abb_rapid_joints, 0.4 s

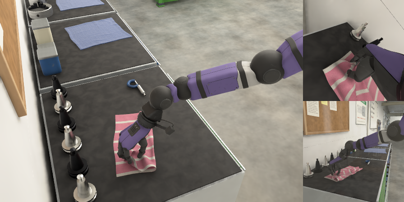R joints 28 44 34 -27 -42 -9, 645 -219 984, 0 0 -100, 99 10 0, 24, tips 15 28 122, 21 66 123, 4 67 123, -13 62 120, -28 65 108. Torso joints 497. Base. Camera 809 362 1738, -28 -71 -64, -92 38 -1
MoveAbsJ [28.3,43.5,33.7,-27.0,-42.1,-9.4], vmax, fine, tool0;
g_MoveTo 23.7;
Set_thumb [15.3,27.6,122.0];
Set_index [20.9,65.8,123.0];
Set_middle [4.2,66.9,122.6];
Set_ring [-12.7,61.6,119.9];
Set_little [-27.9,65.4,107.8];
Set_torso [496.5];
Set_base [0.0,0.0,0.0];

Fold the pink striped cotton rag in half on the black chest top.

g_MoveTo 10.1;
Set_thumb [15.4,35.1,122.0];
Set_index [20.9,59.2,121.9];
Set_middle [4.2,60.4,122.6];
Set_ring [-12.8,51.9,119.9];
Set_little [-28.0,57.3,107.8];
